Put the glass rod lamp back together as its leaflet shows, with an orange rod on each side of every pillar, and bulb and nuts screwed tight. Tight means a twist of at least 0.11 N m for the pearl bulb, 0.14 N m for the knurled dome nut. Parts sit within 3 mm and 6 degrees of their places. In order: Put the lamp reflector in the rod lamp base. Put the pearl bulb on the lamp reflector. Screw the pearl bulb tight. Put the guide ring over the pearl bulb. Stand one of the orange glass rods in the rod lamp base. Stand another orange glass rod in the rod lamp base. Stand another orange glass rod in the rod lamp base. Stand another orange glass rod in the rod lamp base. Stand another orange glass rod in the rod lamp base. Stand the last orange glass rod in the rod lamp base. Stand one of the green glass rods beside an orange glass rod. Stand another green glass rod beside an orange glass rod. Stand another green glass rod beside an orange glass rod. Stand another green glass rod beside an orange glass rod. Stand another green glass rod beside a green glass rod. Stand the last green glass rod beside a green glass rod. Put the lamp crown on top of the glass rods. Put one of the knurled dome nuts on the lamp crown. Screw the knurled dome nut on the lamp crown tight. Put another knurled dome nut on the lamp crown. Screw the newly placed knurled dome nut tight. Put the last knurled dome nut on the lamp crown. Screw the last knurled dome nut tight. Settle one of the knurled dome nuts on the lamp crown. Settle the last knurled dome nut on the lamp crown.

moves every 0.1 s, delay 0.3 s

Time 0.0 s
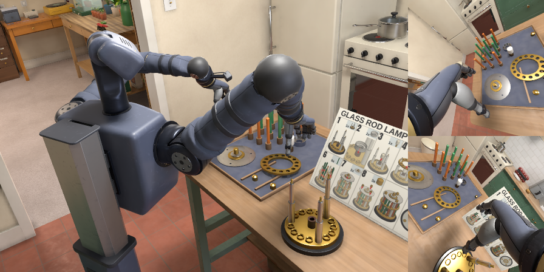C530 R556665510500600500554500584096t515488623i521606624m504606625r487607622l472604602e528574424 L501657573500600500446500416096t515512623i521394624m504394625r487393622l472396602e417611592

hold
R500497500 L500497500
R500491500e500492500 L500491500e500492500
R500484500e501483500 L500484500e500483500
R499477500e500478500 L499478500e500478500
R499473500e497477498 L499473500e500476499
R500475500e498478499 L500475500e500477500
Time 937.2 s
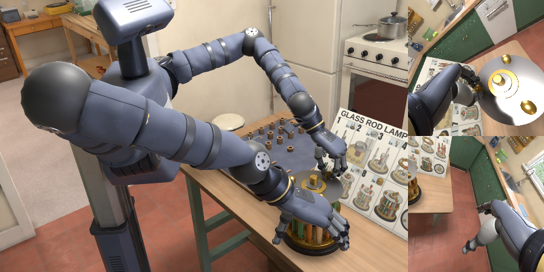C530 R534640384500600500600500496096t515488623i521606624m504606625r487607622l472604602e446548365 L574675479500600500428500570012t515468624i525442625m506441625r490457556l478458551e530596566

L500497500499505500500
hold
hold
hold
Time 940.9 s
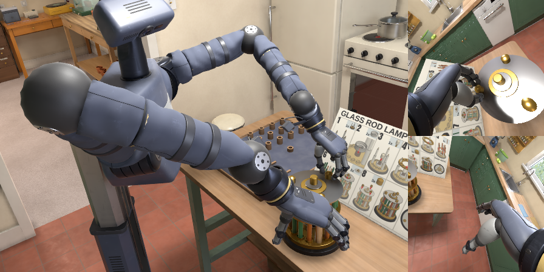C530 R534640384500600500600500496096t515488623i521606624m504606625r487607622l472604602e446548365 L574674480500600500428500569026t515473625i524433625m506433625r490460566l478461560e530594566

L501500500500489500500
L500501500500491500500
L500500501500494500500
L500500501500497500500
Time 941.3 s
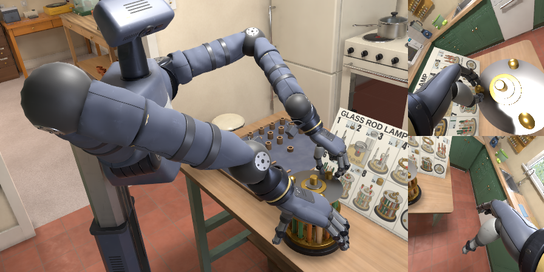C530 R534640384500600500600500496096t515488623i521606624m504606625r487607622l472604602e446548365 L575674480500600500414500550026t515473625i524433625m506433625r490460566l478461560e531595564

hold
hold
hold
hold
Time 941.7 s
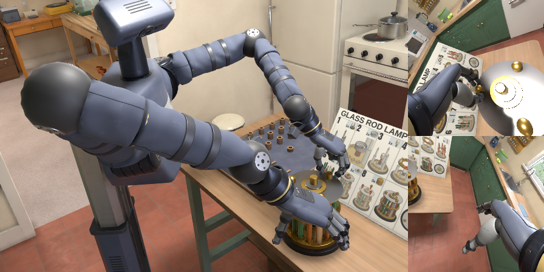C530 R534640384500600500600500496096t515488623i521606624m504606625r487607622l472604602e446548365 L575675480500600500411500545026t515473625i524433625m506433625r490460566l478461560e531596563

hold
L499501500
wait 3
Lt500494500i499505500m500505500
hold
Lt500494500i500505500m500505500
Lt500499499i500505500m500505500
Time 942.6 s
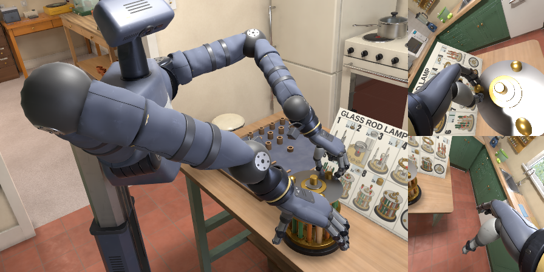C530 R534640384500600500600500496096t515488623i521606624m504606625r487607622l472604602e446548365 L574675480500600500411500545026t515473625i524433625m506433625r490460566l478461560e531596563

Li500503500m500505500
Li500500499m500505500
Lt500498499i500502499m500501499
Lt501487497i499506498m500503498r500500499l501500499
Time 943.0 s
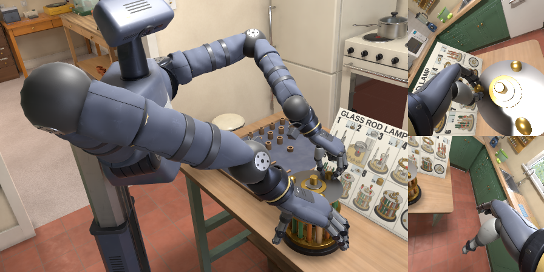C530 R534640384500600500600500496096t515488623i521606624m504606625r487607622l472604602e446548365 L574675480500600500411500545016t515470625i524438626m506440626r490460566l478461560e531596563

Lt501480494i498510497m499506496r500500497l501500497
Lt501483495i498508498m499506497
Lt501482494i498510497m499507497r500500497
L501499500t502482494m500507497r500500497l501500497
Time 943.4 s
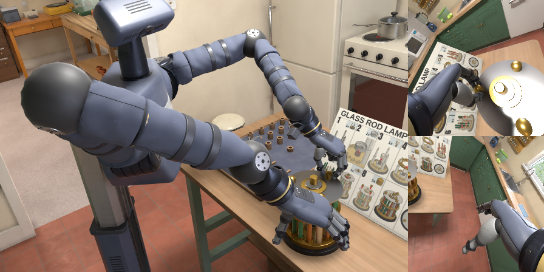C530 R534640384500600500600500496096t515488623i521606624m504606625r487607622l472604602e446548365 L574675480500600500411500545014t515469624i524439625m506441625r490460565l479461559e531596563

hold
Lt502481494i499510497m500507497r500500497
Lt502479493i499511497m500508497r500500497l500500498
Li498511496l500500498
Lt503476491i498512496m499509496r500499497l500500498
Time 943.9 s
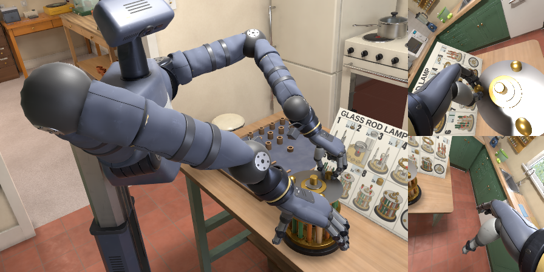C530 R534640384500600500600500496096t515488623i521606624m504606625r487607622l472604602e446548365 L574675480500600500411500545013t515468624i524439625m506441625r490460561l479461555e531596563

Lt503475490i497513495m499510495l500499498
L500499499500502500500
L500499499500505500500r500499499
L500498499500507500500
L499497499500507500500r499499499l500499499
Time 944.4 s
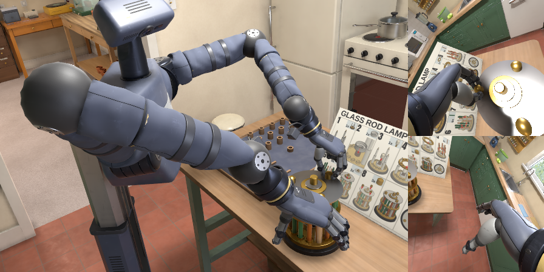C530 R534640384500600500600500496096t515488623i521606624m504606625r487607622l472604602e446548365 L574675480500600500411500545012t515468624i524440625m506442625r490459558l479460552e531596563

L499498499500505500500
R499500499 L499498498500504500500
hold
hold
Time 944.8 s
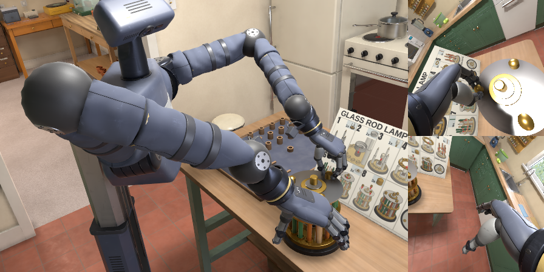C530 R534640384500600500600500496096t515488623i521606624m504606625r487607622l472604602e446548365 L574675480500600500415500553012t516468624i524440625m506442625r490458556l478459551e531596564

hold
L499497498500502500500
L499497498500504500500t500475491m500508496r500499500
L499497498500506500500
